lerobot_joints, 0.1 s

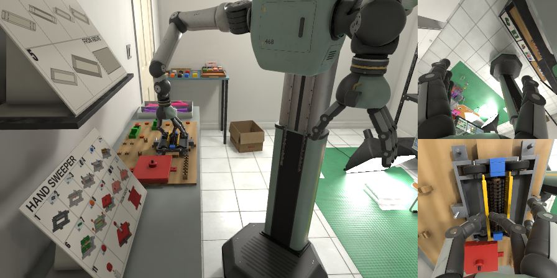R joints 68 89 -111 110 -50 -11 -30, 285 -481 876, -4 5 -100, -72 69 6, 1, tips 0 -10 145, 23 78 144, 0 8 146, -23 80 145. L joints -30 133 20 119 -57 23 -125, 455 359 1159, 0 0 -100, 0 -100 0, 126, tips 0 76 145, 23 -74 147, 0 -74 147, -23 -74 147. Torso joints 882. Base. Camera 1032 502 1400, -66 -63 -41, -69 72 0
{"right_j1.pos": 67.9, "right_j2.pos": 88.6, "right_j3.pos": -111.1, "right_j4.pos": 109.8, "right_j5.pos": -49.9, "right_j6.pos": -10.5, "right_j7.pos": -29.7, "right_grip.pos": 1, "right_thumb_x.pos": 0.0, "right_thumb_y.pos": -10.3, "right_thumb_z.pos": 144.7, "right_index_x.pos": 23.0, "right_index_y.pos": 77.9, "right_index_z.pos": 144.5, "right_middle_x.pos": 0.0, "right_middle_y.pos": 8.4, "right_middle_z.pos": 146.2, "right_ring_x.pos": -23.0, "right_ring_y.pos": 79.7, "right_ring_z.pos": 144.7, "left_j1.pos": -30.4, "left_j2.pos": 133.0, "left_j3.pos": 20.4, "left_j4.pos": 118.7, "left_j5.pos": -56.6, "left_j6.pos": 23.2, "left_j7.pos": -125.0, "left_grip.pos": 100, "left_thumb_x.pos": 0.0, "left_thumb_y.pos": 75.7, "left_thumb_z.pos": 144.9, "left_index_x.pos": 23.0, "left_index_y.pos": -74.1, "left_index_z.pos": 146.5, "left_middle_x.pos": 0.0, "left_middle_y.pos": -74.1, "left_middle_z.pos": 146.5, "left_ring_x.pos": -23.0, "left_ring_y.pos": -74.1, "left_ring_z.pos": 146.5, "t1.pos": 882.3, "forward.pos": 0.0, "left.pos": 0.0, "turn_left.pos": 0.0}

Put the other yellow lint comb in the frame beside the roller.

{"right_j1.pos": 67.4, "right_j2.pos": 88.2, "right_j3.pos": -111.4, "right_j4.pos": 109.2, "right_j5.pos": -49.2, "right_j6.pos": -10.3, "right_j7.pos": -29.9, "right_grip.pos": 0, "right_thumb_x.pos": 0.0, "right_thumb_y.pos": -3.7, "right_thumb_z.pos": 141.9, "right_index_x.pos": 23.0, "right_index_y.pos": 78.0, "right_index_z.pos": 144.4, "right_middle_x.pos": 0.0, "right_middle_y.pos": -3.5, "right_middle_z.pos": 140.9, "right_ring_x.pos": -23.0, "right_ring_y.pos": 79.5, "right_ring_z.pos": 144.8, "left_j1.pos": -30.5, "left_j2.pos": 133.0, "left_j3.pos": 20.5, "left_j4.pos": 118.7, "left_j5.pos": -56.6, "left_j6.pos": 23.2, "left_j7.pos": -125.0, "left_grip.pos": 100, "left_thumb_x.pos": 0.0, "left_thumb_y.pos": 75.8, "left_thumb_z.pos": 144.9, "left_index_x.pos": 23.0, "left_index_y.pos": -74.1, "left_index_z.pos": 146.5, "left_middle_x.pos": 0.0, "left_middle_y.pos": -74.1, "left_middle_z.pos": 146.5, "left_ring_x.pos": -23.0, "left_ring_y.pos": -74.1, "left_ring_z.pos": 146.5, "t1.pos": 882.2, "forward.pos": 0.0, "left.pos": -0.2, "turn_left.pos": 0.0}
